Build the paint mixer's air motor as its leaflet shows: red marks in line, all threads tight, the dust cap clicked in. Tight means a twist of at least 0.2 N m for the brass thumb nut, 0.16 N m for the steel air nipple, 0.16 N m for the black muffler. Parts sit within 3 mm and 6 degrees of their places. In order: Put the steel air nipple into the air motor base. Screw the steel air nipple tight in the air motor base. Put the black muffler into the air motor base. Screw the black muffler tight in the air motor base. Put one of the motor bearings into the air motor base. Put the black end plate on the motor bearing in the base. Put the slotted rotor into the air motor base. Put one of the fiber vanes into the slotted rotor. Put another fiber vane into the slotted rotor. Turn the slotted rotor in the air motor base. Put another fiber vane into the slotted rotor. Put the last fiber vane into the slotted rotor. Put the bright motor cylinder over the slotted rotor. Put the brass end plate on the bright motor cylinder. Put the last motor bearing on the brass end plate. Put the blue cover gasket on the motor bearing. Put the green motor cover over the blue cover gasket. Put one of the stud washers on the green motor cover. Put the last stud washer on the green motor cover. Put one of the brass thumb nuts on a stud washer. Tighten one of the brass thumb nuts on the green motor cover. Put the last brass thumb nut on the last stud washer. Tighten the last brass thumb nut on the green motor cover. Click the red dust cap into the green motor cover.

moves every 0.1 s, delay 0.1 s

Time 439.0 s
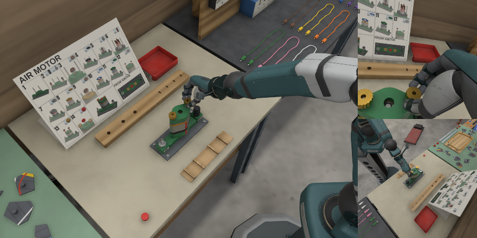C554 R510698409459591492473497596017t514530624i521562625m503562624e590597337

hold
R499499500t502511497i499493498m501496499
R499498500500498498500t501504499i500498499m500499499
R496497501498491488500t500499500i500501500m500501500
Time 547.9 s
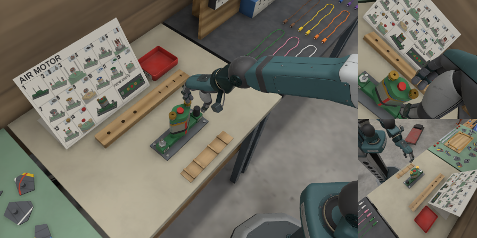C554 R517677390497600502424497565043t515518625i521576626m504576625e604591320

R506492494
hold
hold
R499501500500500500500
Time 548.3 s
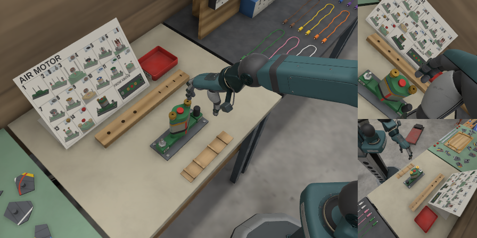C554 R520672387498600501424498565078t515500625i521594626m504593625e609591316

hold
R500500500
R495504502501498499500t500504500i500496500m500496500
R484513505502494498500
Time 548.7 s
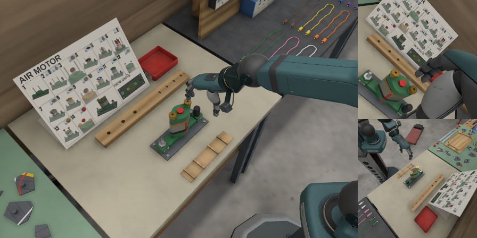C554 R520673387498600501424498565080t515499624i521594626m504594625e608591317

R471524509504490497500t500511500i500489500m500488500
R461534513506487496500t500502500i500499500m500499500
R459536514507486496500t501512500i500493500m500496500
R464532513507487497500t500506500i500494500m500495500
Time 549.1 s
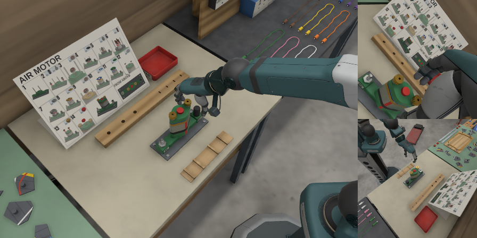C554 R510681390502600506416498555064t515507625i521586626m504585625e598593325

R473526510506490498500t500510500i500490500m500488500
R483522506504494499500t500501500i500499500m500499500
R490519503503496500500t501513498i500492499m500496499
R496518502t500503500i500495500m500496500
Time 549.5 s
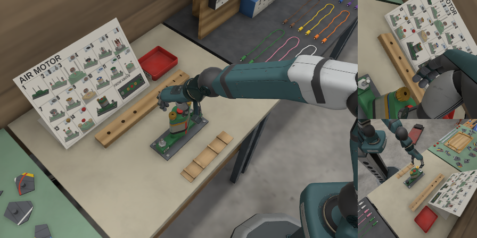C554 R499693395505599515409498542049t515515625i521579626m504579626e586598333

R499514501t500503500m500495500
R500508500t500501500i500498500m500499500
Rt500499500i500500499m500499500
hold
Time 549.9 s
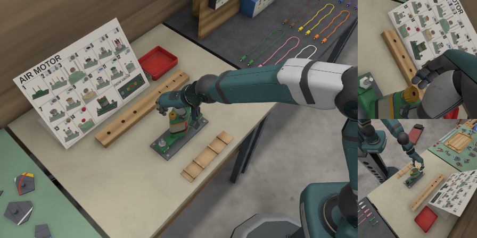C554 R497698396505599516409498541041t515519624i521574626m504576625e583599335

Rt500499500i500501500
Rt500504500i500497500m500495500
hold
Ri500496500m500495500
Rt500504500i500496500m500495500
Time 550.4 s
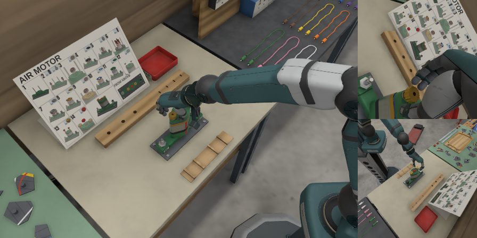C554 R497698396504599516409497541036t516521624i521572625m504572625e583599335

Rm500495500
Rt499504500i500496500m500495500
Rt499504500i500496500m500495500
Rt500504500m500495500
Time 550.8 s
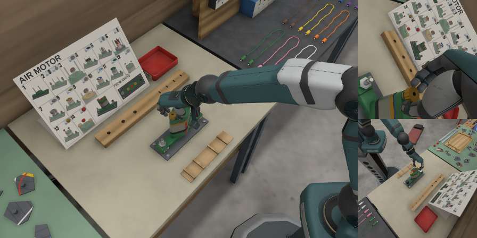C554 R497698396504599516409497541027t516525624i521568625m504566625e583599335

Rt500504500i500496500m500495500
Rt500504500i500496500m500495500
Rt500499500i500499500m500497500
Rt501513496i500493498m500496498
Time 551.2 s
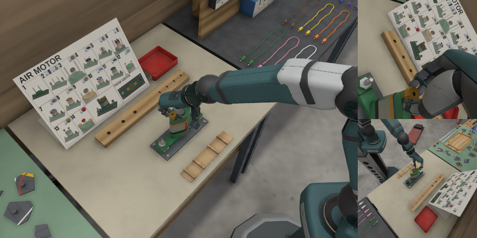C554 R497698396504599516409497541020t515528625i521565625m504561626e583599335

Rt503527489i499484494m500492495
Rt505539482i499477490m500488493
R500500501498503501500t504536483i499477490
R500499502494509503500t504536483i499476490m501488495
R500499503491514505500
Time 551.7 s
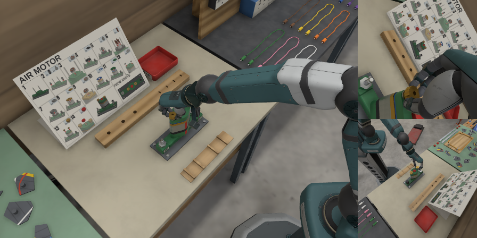C554 R498698396503599512411497546015t515531624i521563625m503559624e583599335

R501499503490516506500
R502499504490517507500
R503499504490518508500
R503500504490518509500t509537483
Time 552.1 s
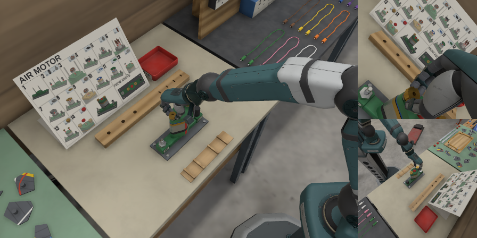C554 R497698396496600500422497563015t511531624i519562624m504560625e583599336

R504500504491517509500
R504501504492516509500
R505501504492516510500t513537483i501478491
R505501504493513508500
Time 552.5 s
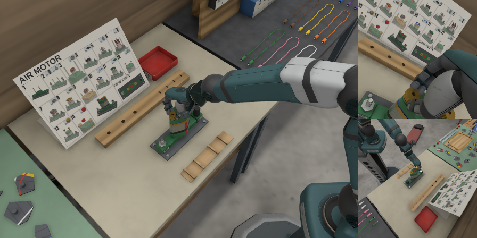C554 R497698396480598490441497581014t508531623i520562624m505560625e585599335

R504501503496508505500
hold
Rt515535483i498477490
hold
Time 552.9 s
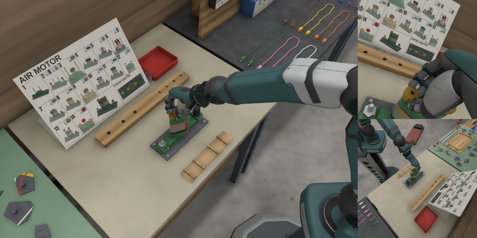C554 R498698396476596488447497585013t509533623i522562625m504558624e585598335

Rt509521493i497487495m500494498
R499500502500500500500t499501500i496498500m500502501
Rt498497500i497502500m500505501
Rt499496500i499504500m500507501
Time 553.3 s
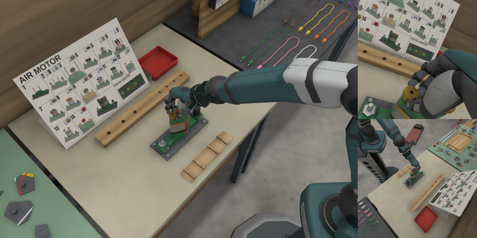C554 R498698397476596488447498585014t510531624i524563626m504557624e585598335

Rt501491500i499509500m500513501
Rt504485500i498516500m500516501
Rt505487501i498510500
Rt504494501i499504500
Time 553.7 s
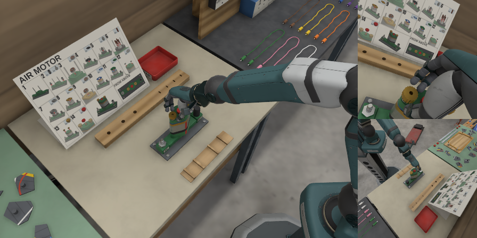C554 R498698397476596488447497585038t511520624i522575626m504572625e585599336

hold
Rt501501500i500499500m500501500
Rt501501500
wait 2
R500490500
R500481499t500497500i500503500m500503500
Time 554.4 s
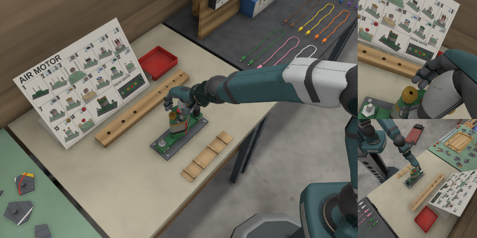C554 R498698397476596488447498585044t515517624i521576626m504576625e585599336

R505474494501497498500
R512473489503494496500t500495500i500505500m500505500
R522472481505489493500t501493500i500507500m500507500
R530471474507486491500t501495500i500505500m500505500
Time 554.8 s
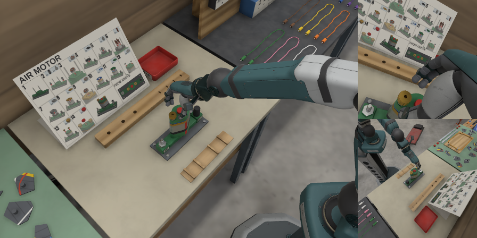C554 R500689395479597489444497583050t515514624i521579626m504579625e590596331

R534470470508484490500t500490500i500510500m500510500
R534471471508484490500t500495500i500504500m500505500
R528476476507486492500t500491500i500509500m500509500
R521482482505490494500t500494500
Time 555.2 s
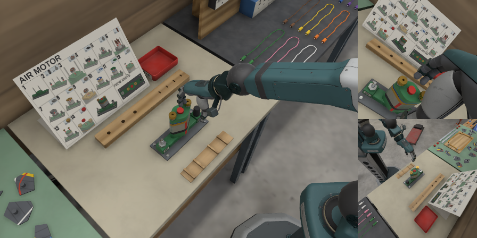C554 R514677384492600497427497569068t515505625i522589626m504589626e605591319

R511491490503494497500
R504497497
R500500500
hold
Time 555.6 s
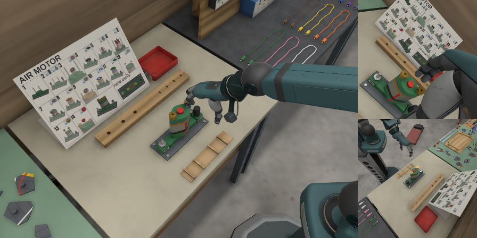C554 R520673380497600502421497561079t515500625i522594626m504594625e612591314

hold
hold
hold
hold
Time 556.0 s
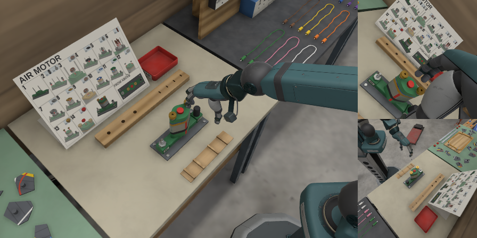C554 R520673380498600501421497561080t515499625i522594626m504594625e612591314

hold
hold
hold
hold
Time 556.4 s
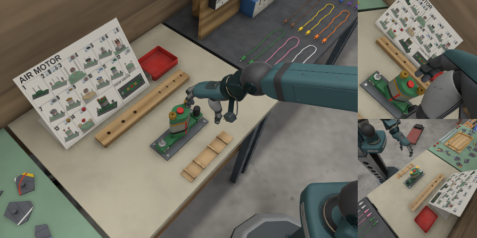C554 R520673380498600501421497561080t515499625i522594626m504594625e612591314

done
